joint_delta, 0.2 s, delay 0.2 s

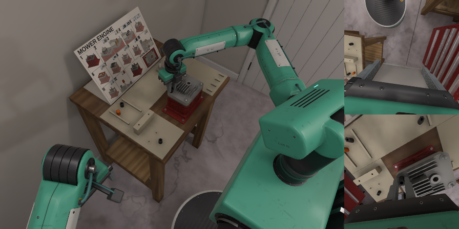R joints 91 51 -89 110 -89 91 76, 549 -241 154, 0 1 -100, -30 -95 -1, 16. L joints 110 65 -81 124 -66 108 -116, 420 299 329, 0 0 -100, 0 100 0, 110. Torso joints 647. Base. Camera 181 337 971, 29 -47 -83, -82 -57 4

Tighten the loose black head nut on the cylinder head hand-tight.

R497499504499498503624484 L500500500500500500500500 B500500500
